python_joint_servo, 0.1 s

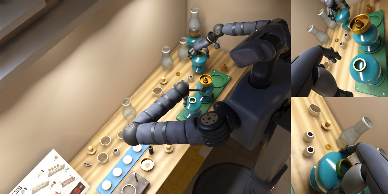R joints 60 57 -81 78 98 -38 -34, 587 -313 124, 0 0 -100, 72 70 0, 92, tips 15 -5 124, 24 102 125, 6 102 125, -10 41 57, -22 41 52. L joints 67 38 -91 126 39 -62 50, 405 15 201, 0 0 -100, -68 73 0, 81, tips 15 1 124, 24 -95 125, 6 -95 125, -10 -40 66, -21 -40 59. Torso joints 858. Base. Camera -246 708 1479, 50 -34 -79, -68 -73 -11
right.servo_j([1.051, 0.990, -1.410, 1.368, 1.711, -0.663, -0.601])
right.gripper.move(0.092)
right.move_thumb(0.015, -0.005, 0.124)
right.move_index(0.024, 0.102, 0.125)
right.move_middle(0.006, 0.102, 0.125)
right.move_ring(-0.010, 0.041, 0.057)
right.move_little(-0.022, 0.041, 0.052)
left.servo_j([1.176, 0.660, -1.595, 2.208, 0.689, -1.084, 0.868])
left.gripper.move(0.081)
left.move_thumb(0.015, 0.001, 0.124)
left.move_index(0.024, -0.095, 0.125)
left.move_middle(0.006, -0.095, 0.125)
left.move_ring(-0.010, -0.040, 0.066)
left.move_little(-0.021, -0.040, 0.059)
torso.move(0.858)
base.move(0.000, 0.000, 0.000)

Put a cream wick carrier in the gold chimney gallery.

right.servo_j([1.039, 1.092, -1.395, 1.518, 1.737, -0.697, -0.660])
right.gripper.move(0.078)
right.move_thumb(0.016, 0.027, 0.125)
right.move_index(0.023, 0.085, 0.128)
right.move_middle(0.006, 0.088, 0.126)
right.move_ring(-0.010, 0.043, 0.056)
right.move_little(-0.021, 0.041, 0.051)
left.servo_j([1.151, 0.813, -1.632, 2.247, 0.657, -0.993, 0.832])
left.move_thumb(0.016, 0.001, 0.124)
left.move_little(-0.022, -0.040, 0.059)
